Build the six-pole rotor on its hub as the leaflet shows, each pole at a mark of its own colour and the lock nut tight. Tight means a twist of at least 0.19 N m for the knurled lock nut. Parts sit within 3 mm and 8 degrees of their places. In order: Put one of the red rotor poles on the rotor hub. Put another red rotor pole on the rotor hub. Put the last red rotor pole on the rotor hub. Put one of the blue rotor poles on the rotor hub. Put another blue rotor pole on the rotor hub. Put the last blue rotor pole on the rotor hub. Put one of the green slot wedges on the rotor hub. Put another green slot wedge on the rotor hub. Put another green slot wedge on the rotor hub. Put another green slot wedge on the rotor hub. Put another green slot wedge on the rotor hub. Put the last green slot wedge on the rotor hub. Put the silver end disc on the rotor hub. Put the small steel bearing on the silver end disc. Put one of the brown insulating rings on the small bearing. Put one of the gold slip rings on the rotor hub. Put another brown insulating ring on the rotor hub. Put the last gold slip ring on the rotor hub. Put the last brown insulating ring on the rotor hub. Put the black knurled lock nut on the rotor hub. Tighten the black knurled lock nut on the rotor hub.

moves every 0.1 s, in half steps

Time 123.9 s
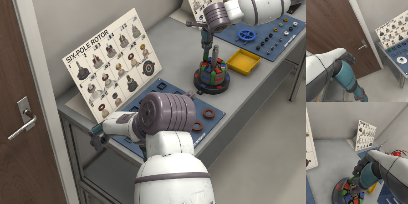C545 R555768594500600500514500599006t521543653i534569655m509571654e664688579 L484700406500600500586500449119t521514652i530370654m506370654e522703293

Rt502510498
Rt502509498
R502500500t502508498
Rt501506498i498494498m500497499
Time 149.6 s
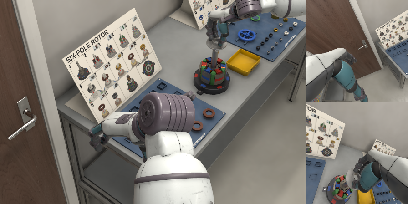C545 R564753588500600500456500590029t521534653i534582654m508583654e691693578 L484700406500600500586500449119t521514652i530370654m506370654e522703293

Re498498500
R500498500
R500500500
R498500500
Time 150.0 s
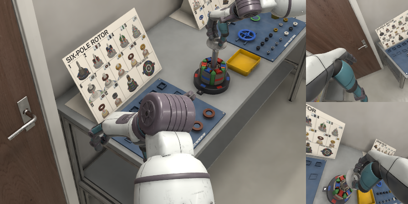C545 R564753588500600500456500590029t521534653i534582654m508583654e691693578 L484700406500600500586500449119t521514652i530370654m506370654e522703293

R500512498
R500526498
R500538498
R500544498
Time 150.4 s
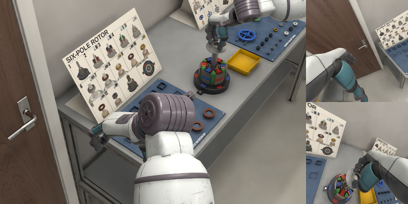C545 R564759587500600500456500590029t521534653i534582654m508583654e691694578 L484700406500600500586500449119t521514652i530370654m506370654e522703293

R500554498
R502564500
R502572500e493514503
R500572498t500517496i499491498m500492497e493510503
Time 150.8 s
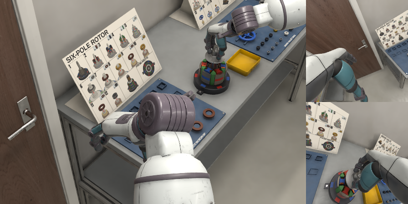C545 R564772587500600500456500590029t521534653i534582654m508583654e690697579 L484700406500600500586500449119t521514652i530370654m506370654e522703293

R500558498t500506499i499497499m500497499
R500542498t500499500i500501500m500501500
R500520500
R502510500i500501500
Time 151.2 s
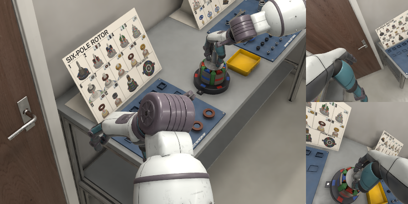C545 R564779587500600500456500590032t521532653i534584655m508585655e688699579 L484700406500600500586500449119t521514652i530370654m506370654e522703294

R502502500t500499500i500501500m500501500
Rt500497500i500503500m500503500
Rt500492500i499507500m500507500
R500500500t500492500i499509500m500508500
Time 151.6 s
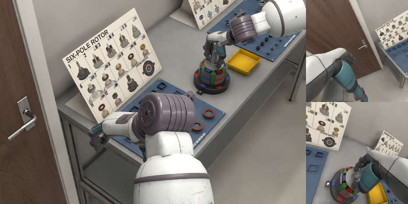C545 R564780587500600500456500590043t521527653i534589655m508590655e688699579 L484700406500600500586500449119t521514652i530370654m506370654e522703294

Ri500506500m501505500
Ri500502500
hold
R500500498
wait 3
